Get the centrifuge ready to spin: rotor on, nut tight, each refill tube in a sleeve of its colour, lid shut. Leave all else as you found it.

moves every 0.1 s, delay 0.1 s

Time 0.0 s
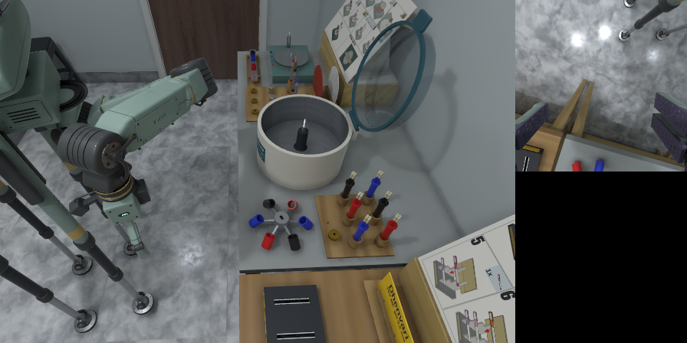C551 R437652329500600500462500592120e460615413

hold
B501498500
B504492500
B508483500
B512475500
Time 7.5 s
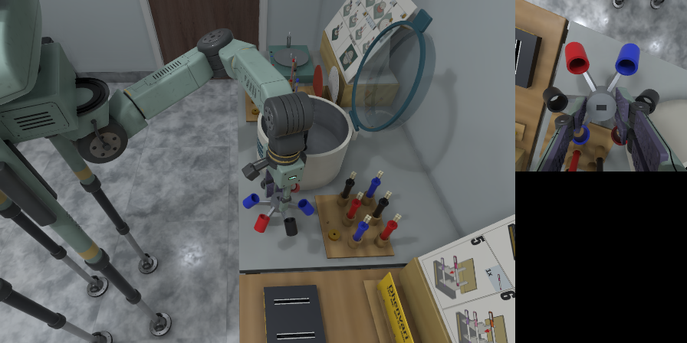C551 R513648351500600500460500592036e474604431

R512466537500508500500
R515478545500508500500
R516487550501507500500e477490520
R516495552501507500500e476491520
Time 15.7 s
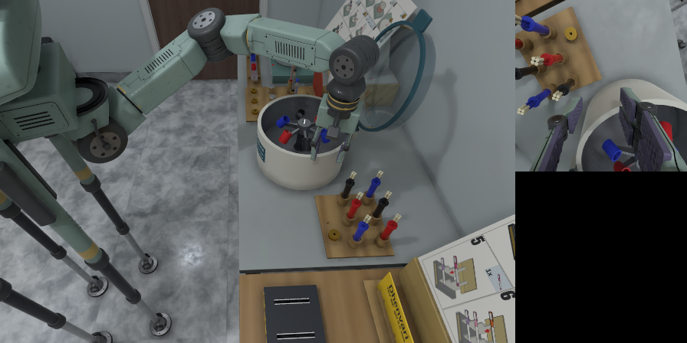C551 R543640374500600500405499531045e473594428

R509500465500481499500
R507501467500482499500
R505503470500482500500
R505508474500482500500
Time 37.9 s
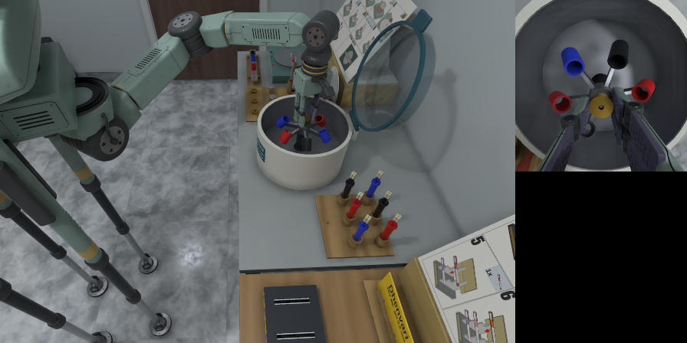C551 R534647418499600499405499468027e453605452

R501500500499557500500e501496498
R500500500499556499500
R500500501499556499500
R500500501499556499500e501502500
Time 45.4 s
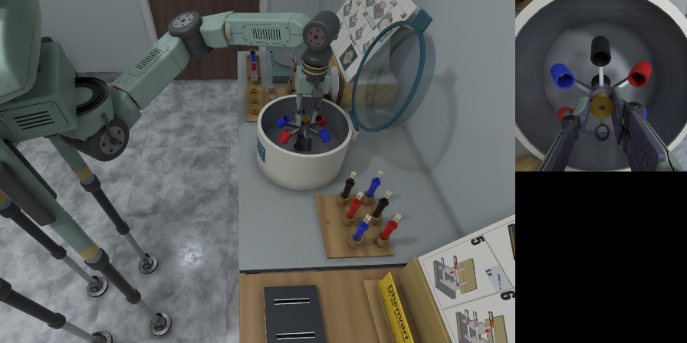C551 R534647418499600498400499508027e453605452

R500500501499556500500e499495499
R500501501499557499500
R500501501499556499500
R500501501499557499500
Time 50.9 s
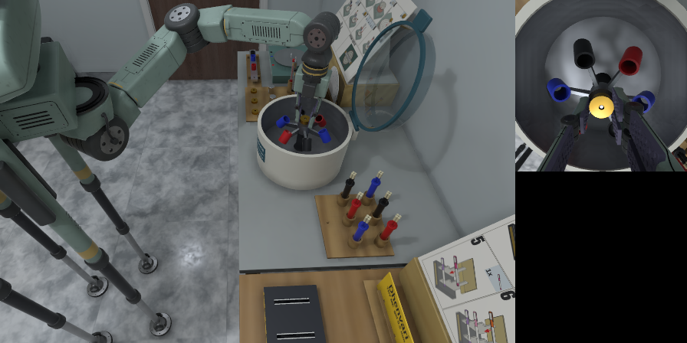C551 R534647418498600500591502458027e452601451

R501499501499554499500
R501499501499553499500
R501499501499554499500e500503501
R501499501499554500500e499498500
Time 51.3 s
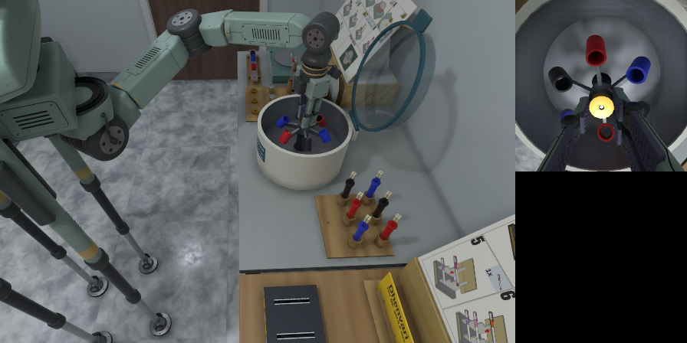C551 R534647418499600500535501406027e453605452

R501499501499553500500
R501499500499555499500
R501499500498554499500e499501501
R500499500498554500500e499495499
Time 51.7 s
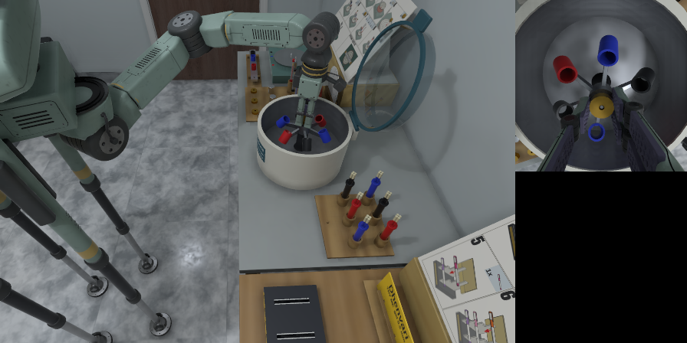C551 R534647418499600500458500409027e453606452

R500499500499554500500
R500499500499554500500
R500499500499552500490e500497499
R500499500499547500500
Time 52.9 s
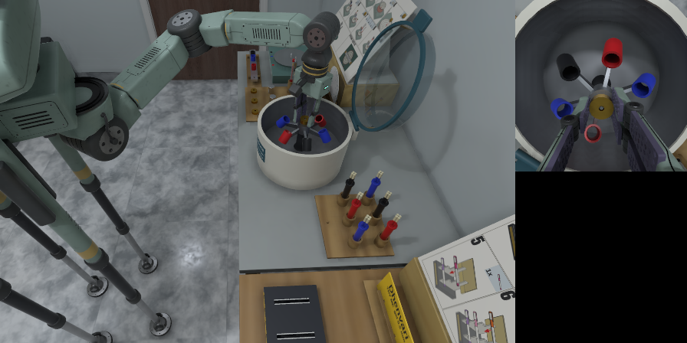C551 R534647418498600498433500574027e453605452

R502499501500538499500
R501499500499537499500
R500499500500538500500
R500499501499538499500
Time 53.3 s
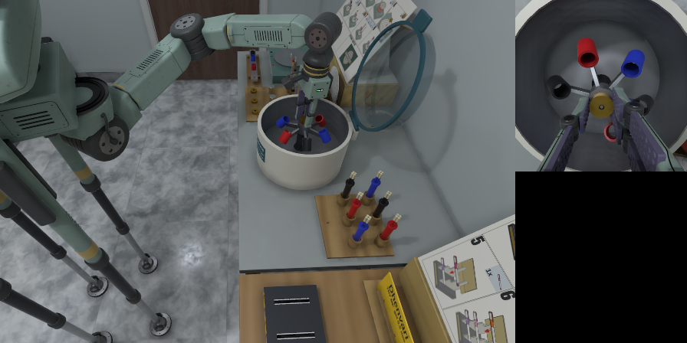C551 R534648418497600499480500598028e454607452

R501499501499535500500
R501499501500522499500
hold
R502499500500502499500
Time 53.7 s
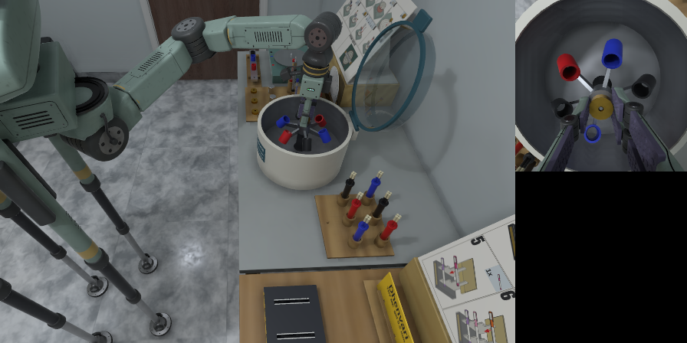C551 R534647418497600499525502597027e455609452

hold
hold
R500500500500500500500
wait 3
R500500500500500500515
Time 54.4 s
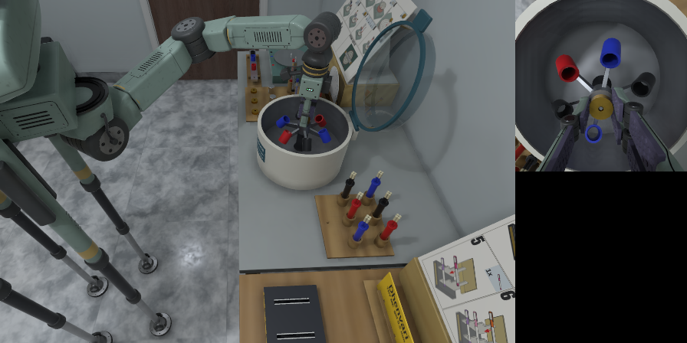C551 R534647418497600499527502596027e455609452

R500500500500500500511
hold
hold
hold
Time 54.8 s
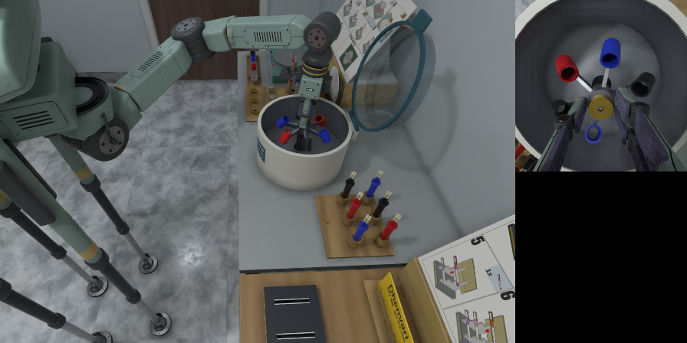C551 R534647418497600499527502596038e455609452

R501492500e499491498
R502481499e497479495
R505478494500498498500e501477492
R509483487501495497490
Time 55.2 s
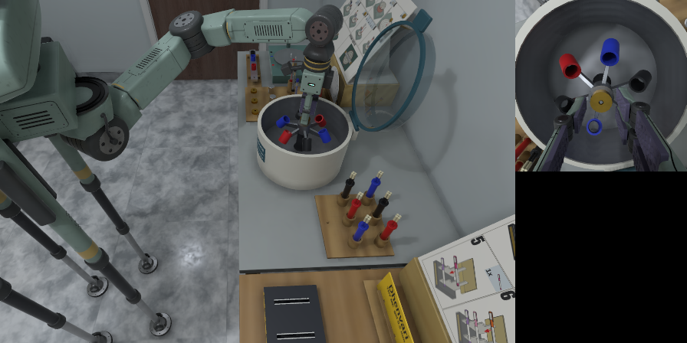C551 R535642418498600499526501596038e454605451

R517492476501492495500
R525499465501488493500
R529502458501486491500
R531503455501485490500
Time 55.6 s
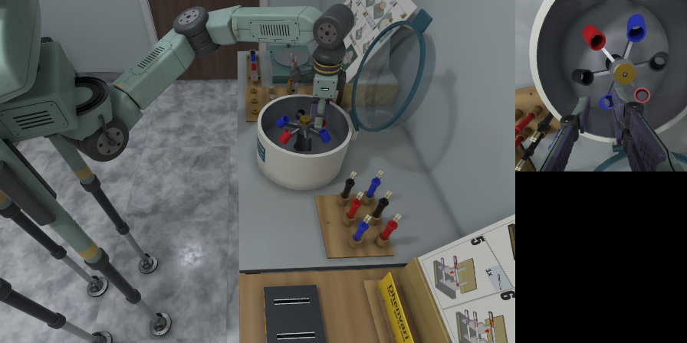C551 R543640406506600501513499599028e459600446

R531504455501485490500
R531505455501484490500
R531506455501484490500
R531506456501485490500
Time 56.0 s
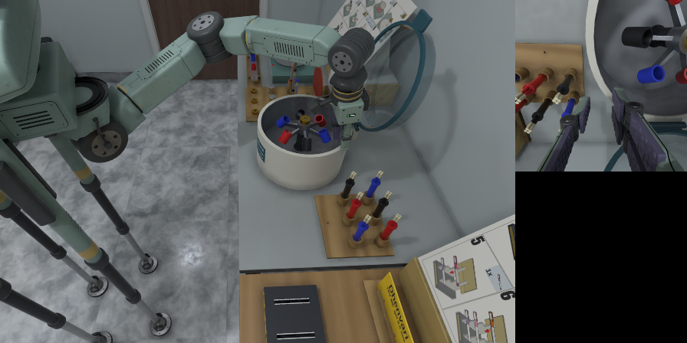C551 R556641387519598506489496599028e470599435

R531504454502485490500
R531503454502485490500
R530502454501485490500
R527503459501486491500
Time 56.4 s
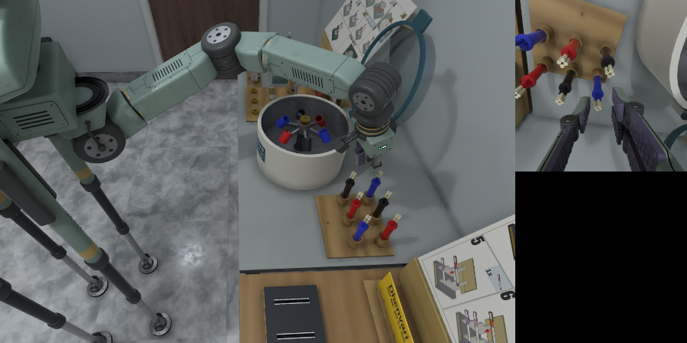C551 R569643368529595514467497594028e480598418

R522502468501489492500
R515502478501492494500
R508502490
R503501497
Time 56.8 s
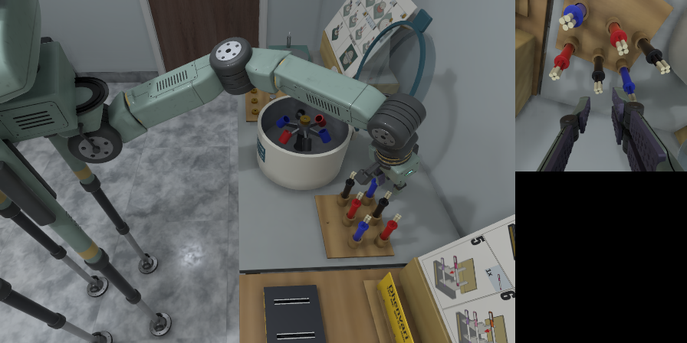C551 R578644355535591520453499588028e487598402

hold
R500500500
hold
R500505500
R500511501
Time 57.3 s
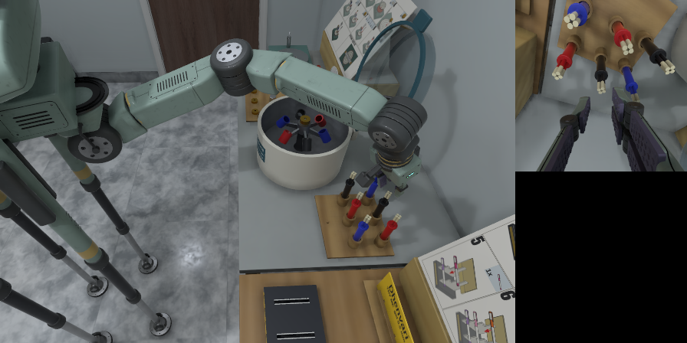C551 R578644355536591520453499588028e487599401

R500518501499500500500
R501522501
R501522500
R500517500500499500480
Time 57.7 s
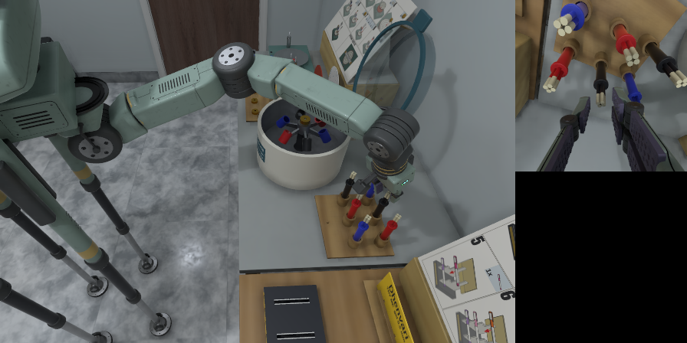C551 R578652356536591519453500588028e488602403

R500511500
R500505500
R500503500
hold
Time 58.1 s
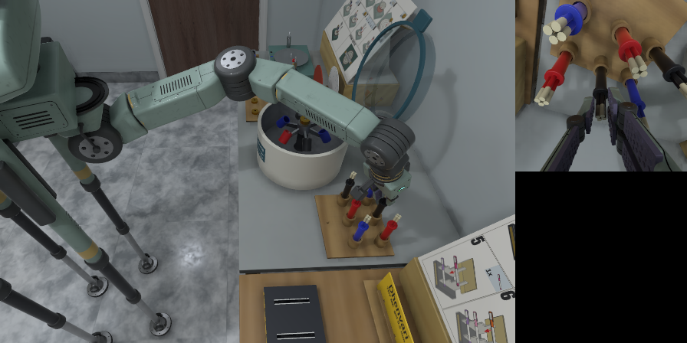C551 R578656356536591519453500588013e488604403

hold
hold
R500501500500500500495
R500501500500500500504
hold
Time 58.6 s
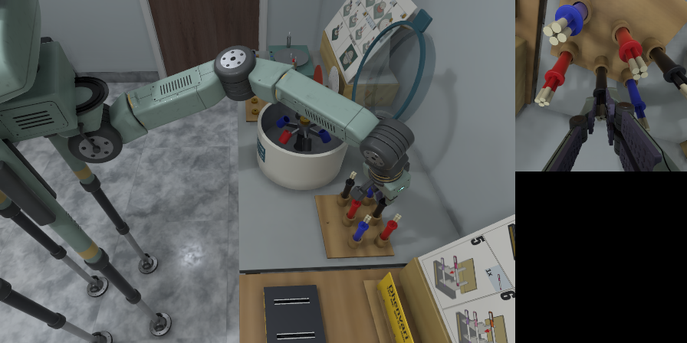C551 R578656355536591519453500588012e488604403

hold
R500490500
R500480501
R499472502
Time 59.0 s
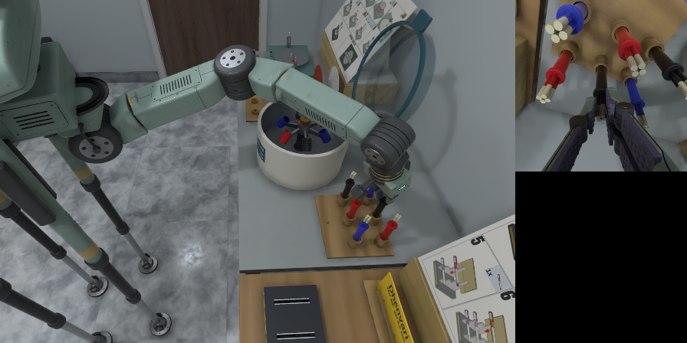C551 R578654356536591519453500588012e488603403

R499470504499498500500
R498466510497493502500
R496461515494489504500
R494458520493486504500
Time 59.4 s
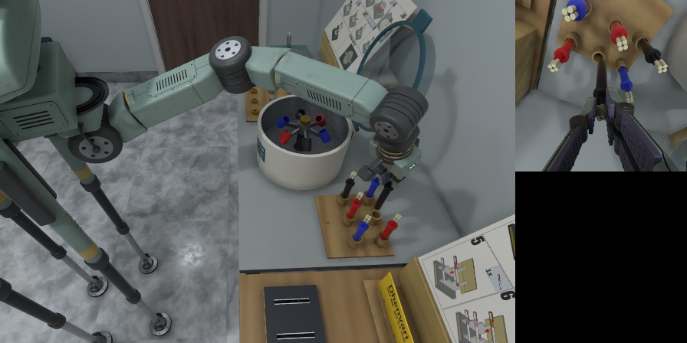C551 R578640358533593518447503585012e487598402

R492459524493484504500
R489465527492484505500
R485472529492484505500
R481480532493484505500
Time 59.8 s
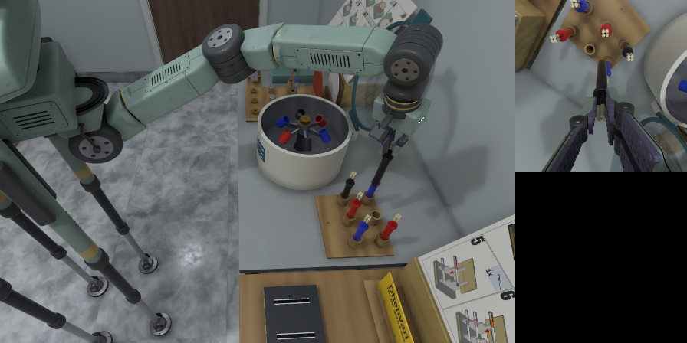C551 R573624369524596513429508570012e484592402

R478485534493484505500
R475492537492484505500
R472497539491484505500
R471499541491484505500
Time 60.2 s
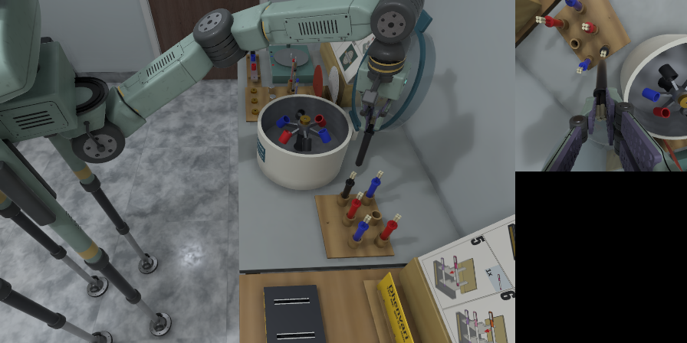C551 R564619383515599507414510551012e478589413

R470500542492483506500
R469501541492483506500
R469503540492484506500
R468504542491484505500
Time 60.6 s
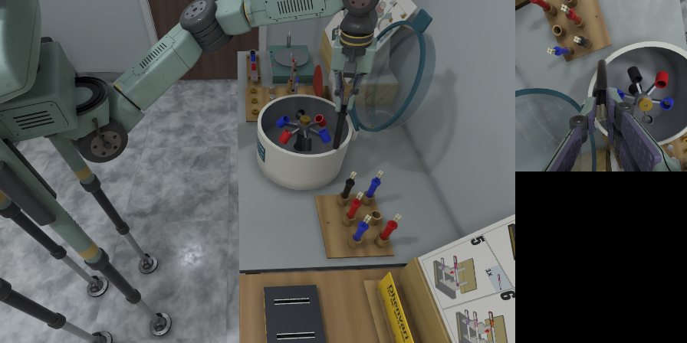C551 R551618400508600497404508527012e468589430

R468505542491484505500
R470508538492484505500
R474513530493486505500
R481515521494489504500
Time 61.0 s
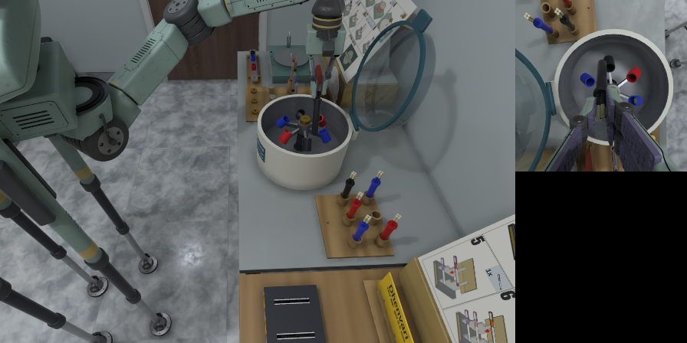C551 R537621417503599487400504504012e455592445

R489514513496493503500
R495508505
R498503501500499501500
hold
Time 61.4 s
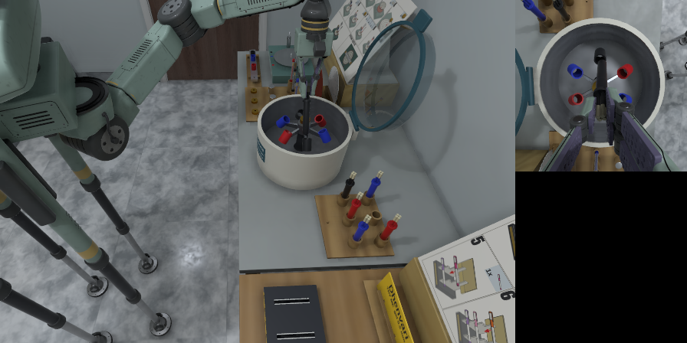C551 R533626421501598482400500495012e449596451

hold
R503503497501500499500
R505507493502499499500
R504511490
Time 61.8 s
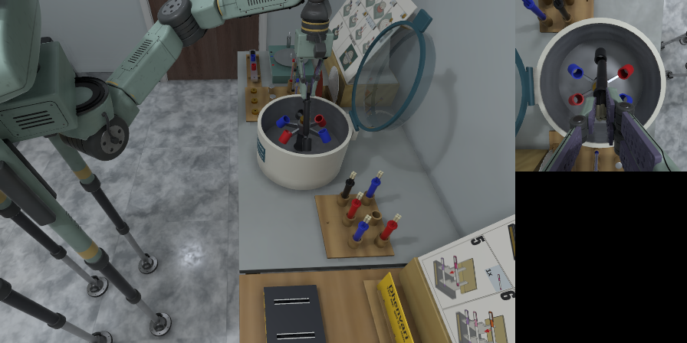C551 R534627421502599483400501494012e449596451

R503515489501500500500
R502521486
R502527482
R501529481
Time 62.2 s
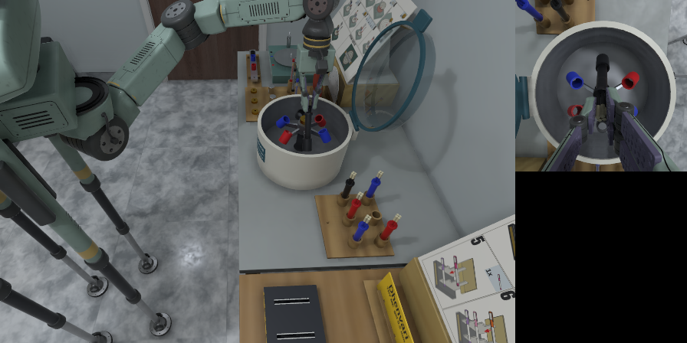C551 R535634415502599485400501494012e451598451

R500529481
R500523485
R500516489
R501508495
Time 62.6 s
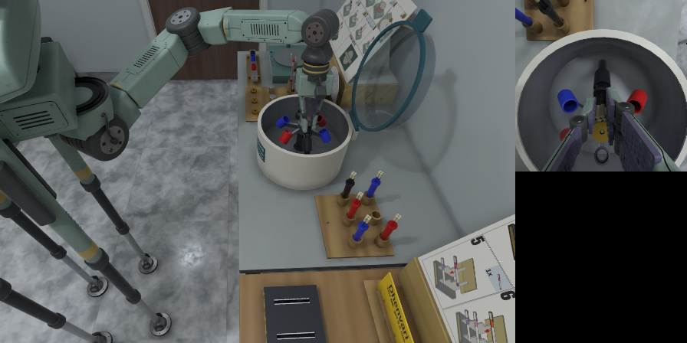C551 R535645408502599485400501494012e452603452

hold
hold
hold
R500500500500500500514
R500500500500500500506
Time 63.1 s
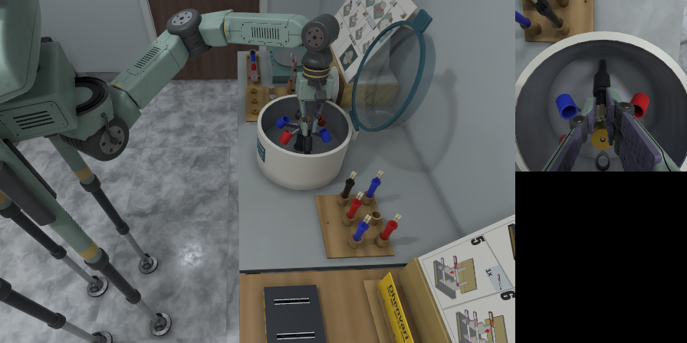C551 R535646407502599484400501494012e453604452

hold
hold
R499495502
R499486505
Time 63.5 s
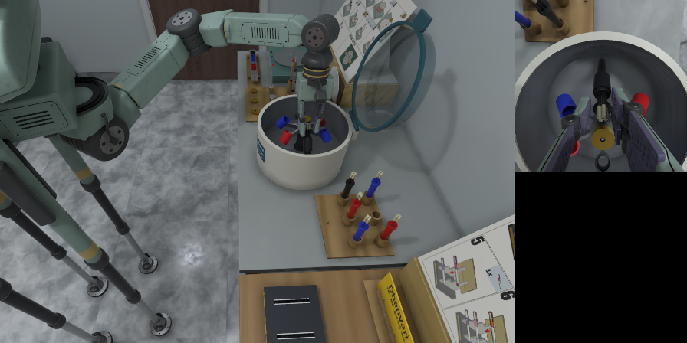C551 R535646407502599484400501494026e453604452

R501478507
R503474506
R507480497498500500510
R513491486494500500500
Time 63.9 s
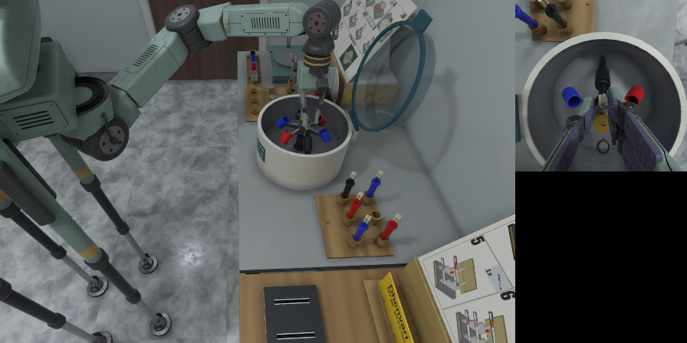C551 R536639409502599484400501494018e453601451

R519503473491501500500
R526510463489501499500
R530512457488500499500
R532511455488500499500
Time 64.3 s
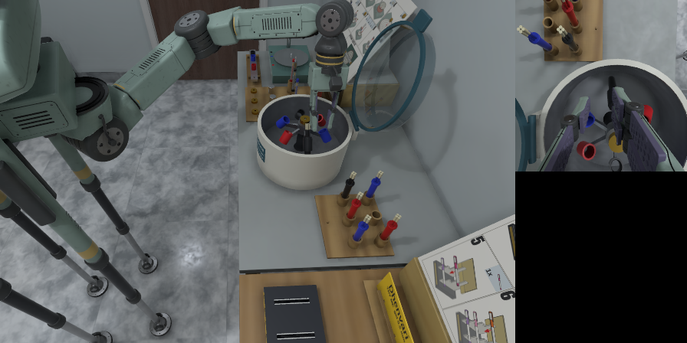C551 R544638399502596473400501495028e461604446

R530511457488500499500
R528511458488500499500
R523509465490500499500
R517506475493500499500
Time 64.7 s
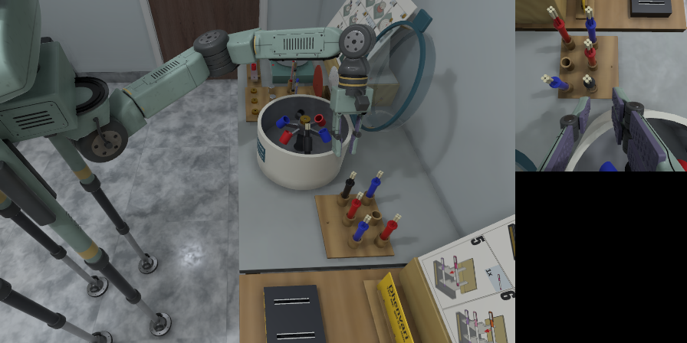C551 R556643381502590456400500495028e473611437

R511504486496500499500
hold
R501500499
hold
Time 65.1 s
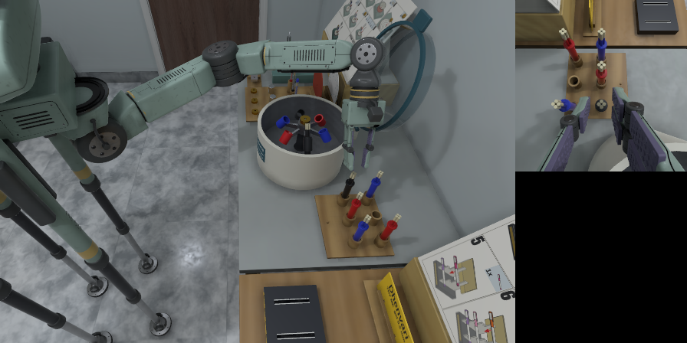C551 R562645374503587450400500495028e477614432

hold
R500506501
R500512501
R500519500
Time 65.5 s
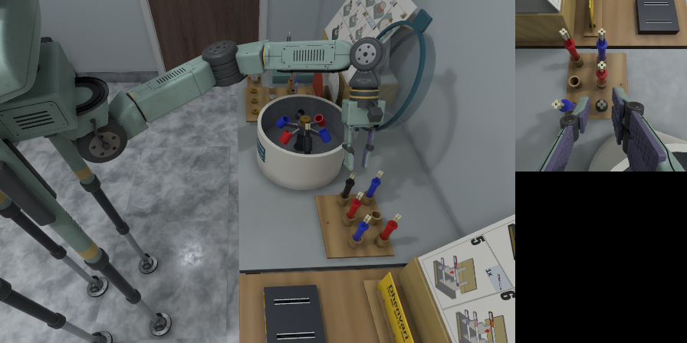C551 R562645374503587450400501495028e477615432

R500522500499500501500
R501521500
R501515500500500500480
R500509500
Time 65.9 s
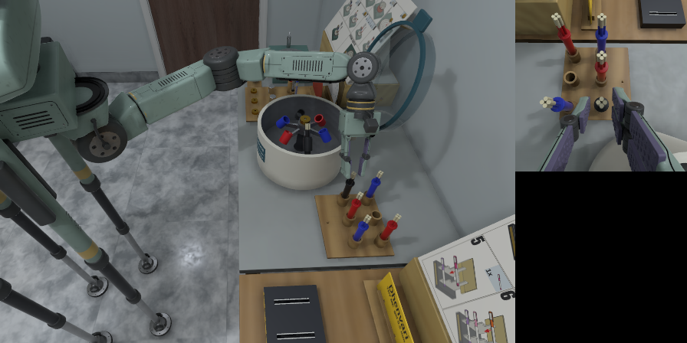C551 R562654374502586449400500495028e477619433

R500504500
hold
hold
hold
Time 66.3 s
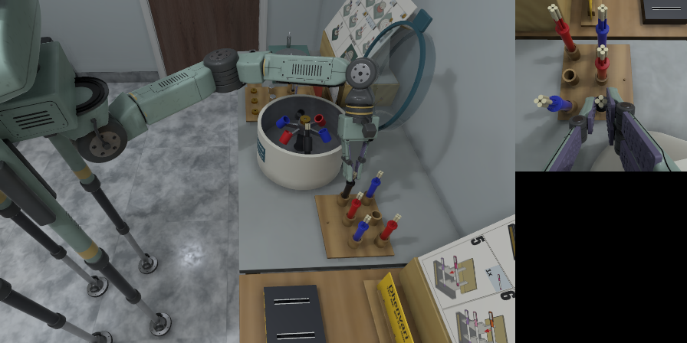C551 R562656374503586450400500495013e476621434

hold
R500500500500500500495
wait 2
R500491500
R500481500500500500504
R499472500
